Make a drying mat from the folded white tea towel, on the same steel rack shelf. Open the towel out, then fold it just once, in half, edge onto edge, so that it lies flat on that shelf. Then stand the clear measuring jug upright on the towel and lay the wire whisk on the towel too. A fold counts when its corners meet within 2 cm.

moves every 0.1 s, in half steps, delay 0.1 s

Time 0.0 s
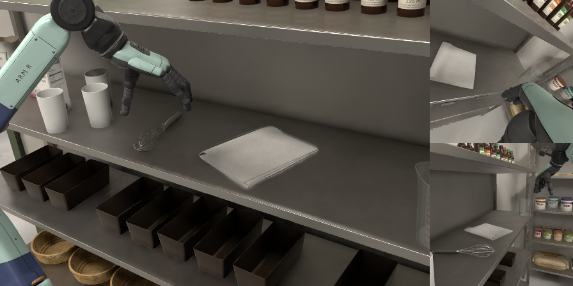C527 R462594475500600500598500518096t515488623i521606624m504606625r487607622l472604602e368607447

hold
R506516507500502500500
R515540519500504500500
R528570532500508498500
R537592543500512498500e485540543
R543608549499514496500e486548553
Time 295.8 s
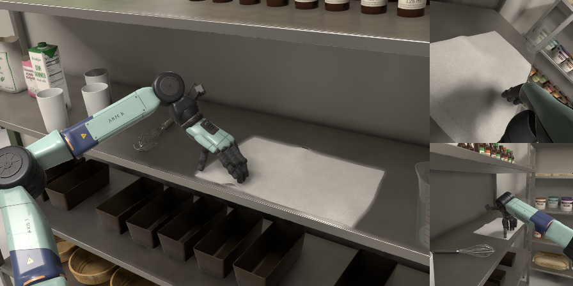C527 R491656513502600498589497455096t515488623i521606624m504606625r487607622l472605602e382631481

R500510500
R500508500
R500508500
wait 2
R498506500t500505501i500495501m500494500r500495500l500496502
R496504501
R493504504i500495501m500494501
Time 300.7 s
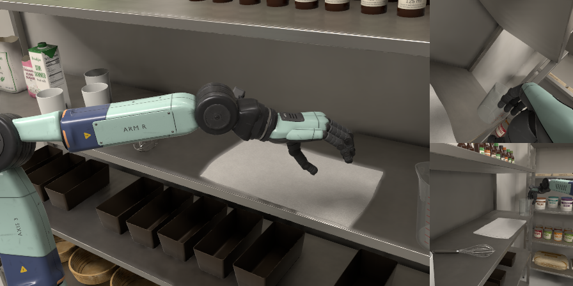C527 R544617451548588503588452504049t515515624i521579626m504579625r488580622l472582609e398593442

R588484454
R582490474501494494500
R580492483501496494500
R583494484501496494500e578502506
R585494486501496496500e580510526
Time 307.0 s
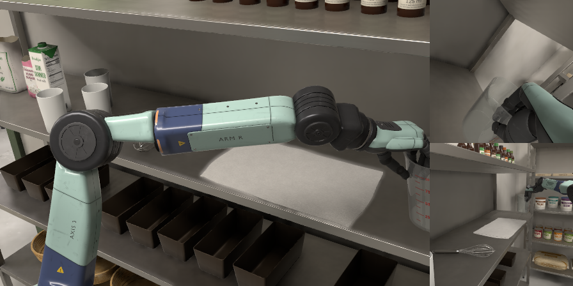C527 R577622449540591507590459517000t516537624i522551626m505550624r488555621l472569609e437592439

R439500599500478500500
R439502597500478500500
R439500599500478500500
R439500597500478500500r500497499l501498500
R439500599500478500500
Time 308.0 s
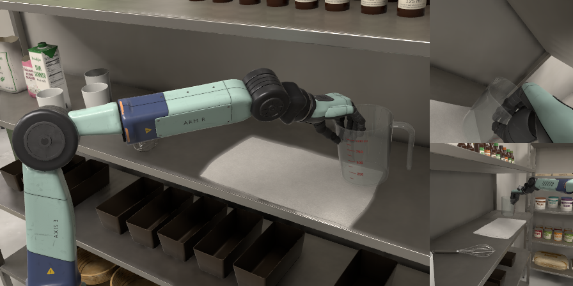C527 R554622486536591518581459542000t516537623i522551626m505550624r488554621l473567609e422589436

R472500546e494498493
R483500525t502530486l499498500
hold
hold
Ri497479489l500498499
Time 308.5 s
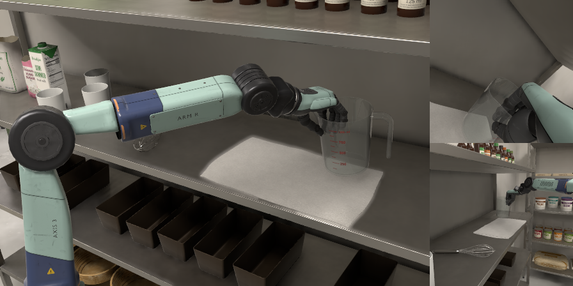C527 R548623496535591520578460547000t516537624i522551626m505550624r488554621l473566609e421588435

hold
R502502500
R502514500499500504500
R502528500496500509500
R500534500494498510500i498478489l501500500
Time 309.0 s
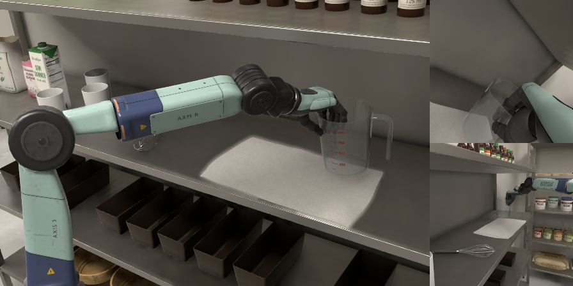C527 R548623496535592520578460547000t516537624i521551626m505550624r488554621l473565609e421588436

R500534500494498510500
R500528500
R500522500
R500514500
hold
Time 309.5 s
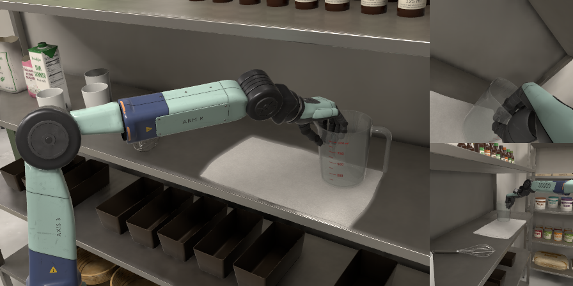C527 R548629496529594518580466549000t516537623i520551626m505550624r488554621l474565609e423589438

hold
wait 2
R500500500500500500500t501516494i499489495m500497498r500499500
Rt501500500i500499500m500499500r500499500
Rt500498500i500502500m500502500r500502500l500502500
Rt500496500i501505500m500504500r500504500l500505500
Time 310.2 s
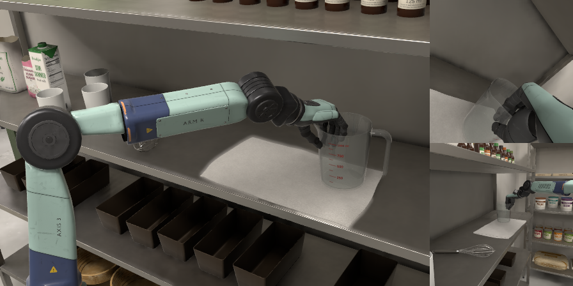C527 R548630496529594518580466549001t516535624i520552626m505550624r488554621l474565609e423589438

Rt499491499i500514499m500510500r500512501l499510501
Rt499478499i500530498m500525501r500520500l499520501
Rt499479500i500527497m500521501r500517500
Rt500488501i501516499m499516501r500511500l500509499
Ri501503500m499508500r500507500l500499499
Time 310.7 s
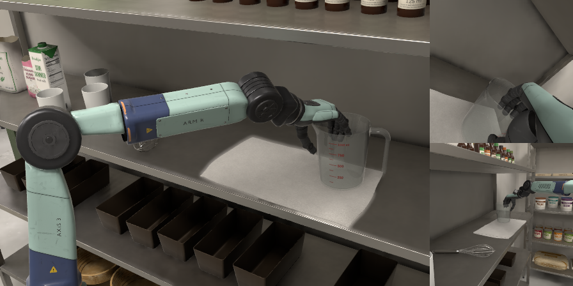C527 R548630496529594518580466549047t515514624i520579624m505574625r488574622l472586610e423589438

Rt500502500
Rt500502500l500497500
Rt500501500
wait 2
R497476497504502493500
R493450496509502486500
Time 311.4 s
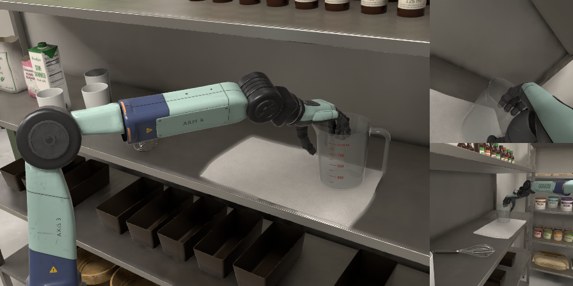C527 R548630496529594518580466549050t515514624i521579625m504579625r488579622l472582609e423589438

R486426491515502476500
R479418491516500474500
R465426498516502474500
R448442508514504480500
R426468528508508490500e439494469
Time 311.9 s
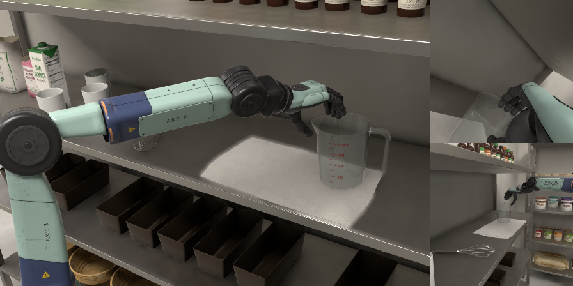C527 R545617495543587526575450544050t515514624i521579625m504579625r488579622l472582609e417586430

R410490544504512499500
R395504560499514506500
R384510567498516511500
R377510572497516513500
R378514576497518515500
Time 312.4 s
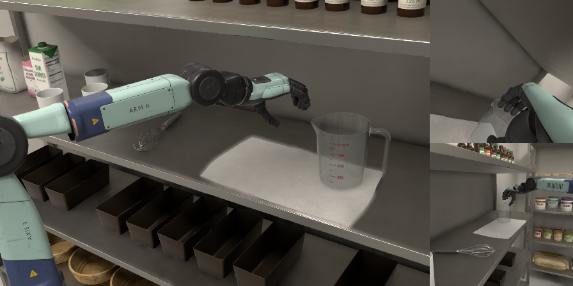C527 R526615504544586524578450537050t515514624i521579625m504579625r488579622l472582609e402588431

R385520585497518515500
R393526593500518516500
R398530600500518518500
R401534602501518520500
R403534601501518520500
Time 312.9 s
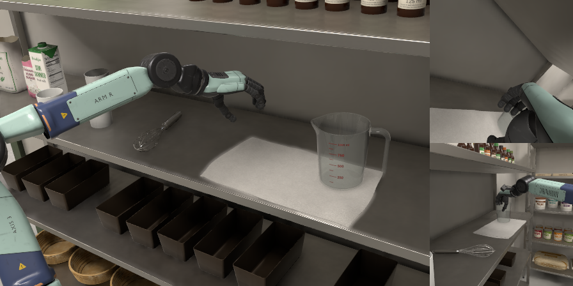C527 R504620521537591519587459527050t515514624i521579625m504579625r488579622l472582609e384599447

R403536601501516520500
R403536603501516520500
R403536601501516520500
R403536603501518520500
R403534601500518518500
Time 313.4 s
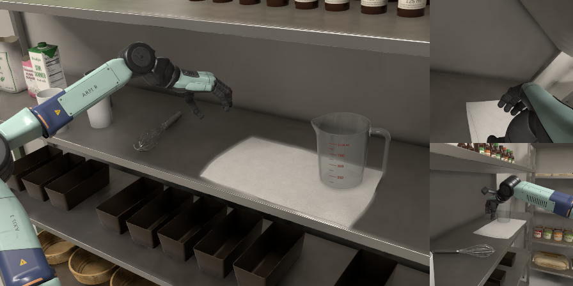C527 R485627541527595516594471516050t515514624i521579625m504579625r488579622l472582609e379610461

R407538602500518518500
R407542602502518518500
R412546603504520518500
R414548605506520517500
R417548602508520517500
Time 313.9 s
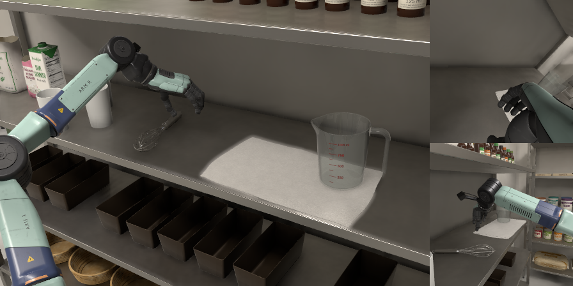C527 R466634561517597514598482503050t515514624i521579625m504579625r488579622l472582609e381621473

R420546597508518517500
R430540585506516515500
R443534571505514513500
R462524548
hold
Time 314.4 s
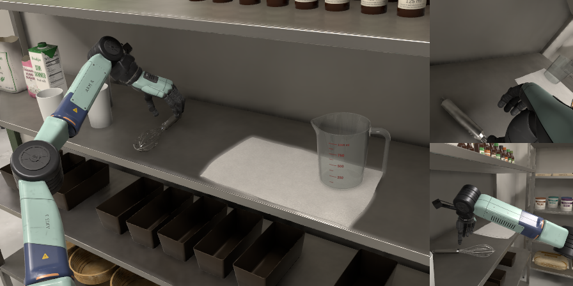C527 R452642579510598517599492491050t515514624i521579625m504579625r488579622l472582609e392631484

hold
hold
hold
R501520514
R502540526499500502500
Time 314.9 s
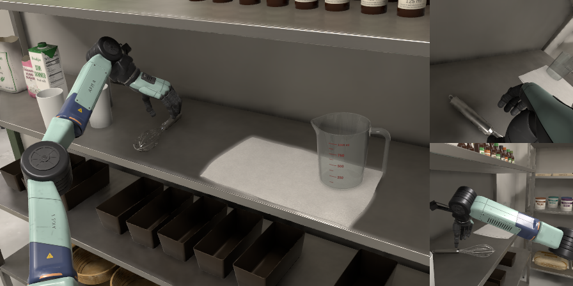C527 R450644581508598517599493490050t515514624i521579625m504579625r488579622l472582609e397633486

R502554534
R503554530
R502548524
R502540518
R502528510
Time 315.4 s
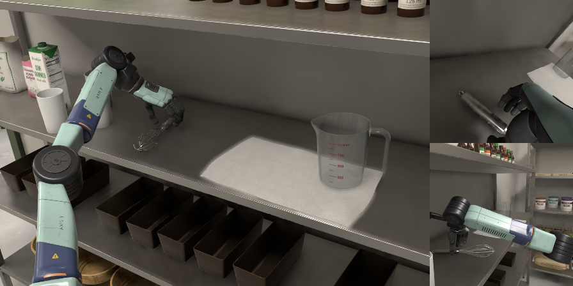C527 R451653586508598517599494490050t515514624i521579625m504579625r488579622l472582609e401638489

hold
hold
hold
hold
Rt500505500i500496500m500495500r500495500l500496500
hold
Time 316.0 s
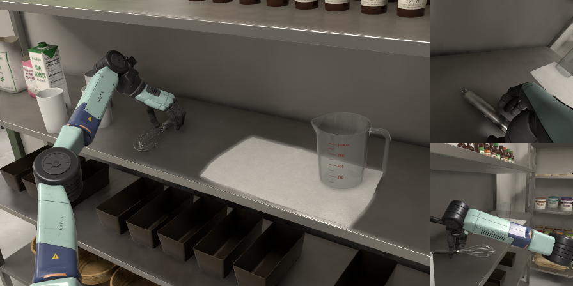C527 R451655587507598517599494490050t515514624i521579625m504579625r488579622l472582609e400639490

Rt500505500i500496500r500495500l500496500
Rt500504500i500496500m500495500r500495500l500496500
Rt500504500i500496500r500495500l500496500
Rt500504500m500496500r500495500l500496500
Rt500504500i500496500m500495500r500495500l500496500
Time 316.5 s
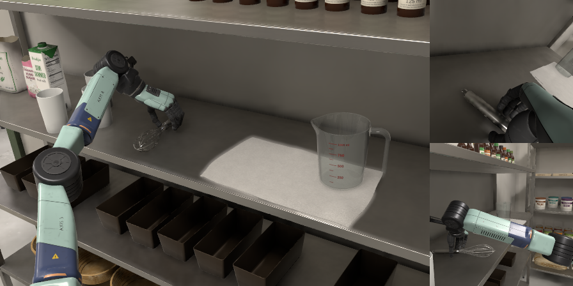C527 R451655587507598517599494490035t515521624i521572625m504571625r488571622l472575609e400639490

Rt500504500r500495500l500496500
Rt500504500i500497500m500495500r500495500l500495500
Rt500504500i500497500m500495500r500495500l500495500
Rt500504500i500497500r500495500l500495500
Rt500504500i500497500m500495500r500495500l500494500
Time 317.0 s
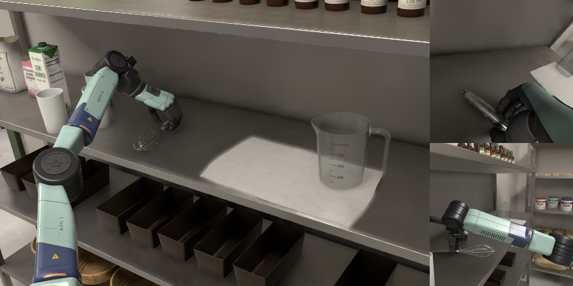C527 R451655587507598517599494490024t515527624i521568625m504564625r488563622l472568609e400639490

Rt500505500i500497500m500495500r500495500l500494500
Ri500497500m500495500r500495500l500494500
Rt499500500i500496500m500499500r500495500l500494500
Rt500505499i500499500m500499499r500501500l501499500
Rt501512496i500497499m500497498
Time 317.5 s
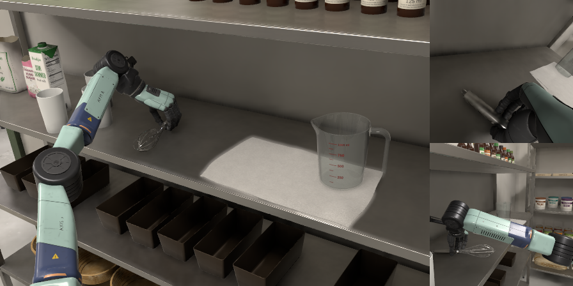C527 R451655587507598517599494490018t515529625i521564625m504560626r488556622l472559609e400639490

Rt501519494i499494498m500496498
Rt501518494i499492498m500495498
Ri499490497m501493497r500499500l500499500
Ri500490497
hold
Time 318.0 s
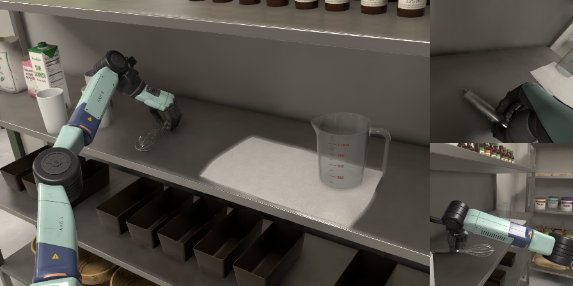C527 R451656587507598517599494490015t516533624i520565625m504561625r488559622l473560609e400639490

hold
R504480493500496500500
R508460484500490500500
R520444471500484498500r500497499
R532442462500480498500
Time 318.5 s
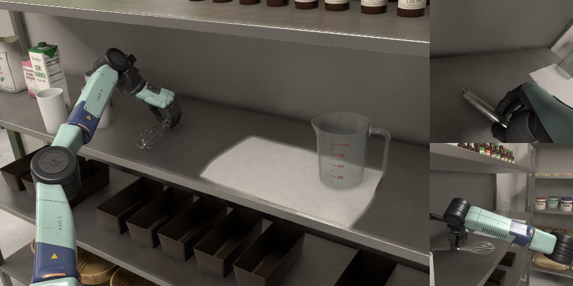C527 R452652586507598517600494493015t516533624i521565625m504561625r488558622l473560609e400638489

R555446446500478498500
R574452431500474500500
R592462419500472500500
R602474410500470500500
R607486405500472500500e488426439
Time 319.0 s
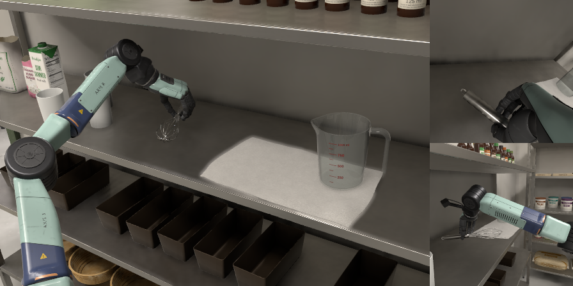C527 R464643574504598518599494509015t516533624i521565625m504561625r488557622l473559609e391627481

R611496404500474500500
R611502404500476498500
R611506404500476498500
R611506404500476498500
R612504401500476500500
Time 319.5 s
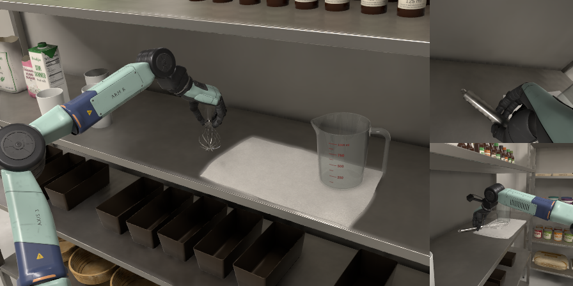C527 R485642556501598518596494527015t516533624i521565625m504561625r488557622l473559609e391614471

R611504404500476500500
R611504404500476500500
R607504407500476500500
R602504412500478500500
R589504423500480500500
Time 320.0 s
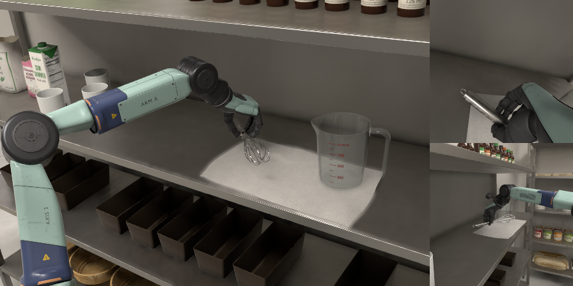C527 R506643537498598518590494542015t516533624i521565625m504561625r488557622l473559609e403603461

R572502438501484498500
R546500460
R524500478
R508498492500498500500
R501500498
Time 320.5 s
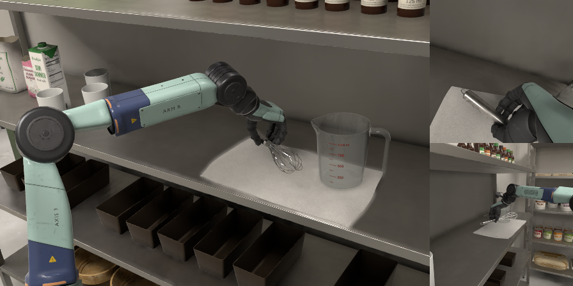C527 R518643527497598518586493550015t516533624i521565625m504561625r488557622l473559609e413598456

hold
hold
R500522502
R500544502
R500556502
R500554500
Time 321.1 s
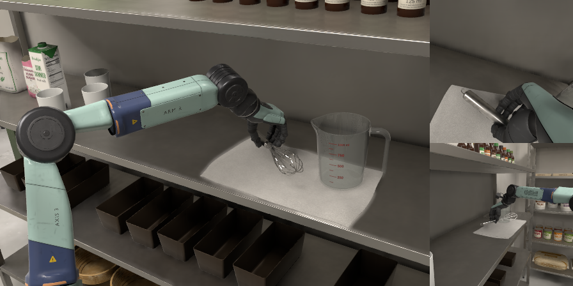C527 R518646527497598518586494550015t516533624i521565625m504561625r488557622l473559609e413598456

R500542500
R500534500
R500522500e505498497
Re505498497
hold
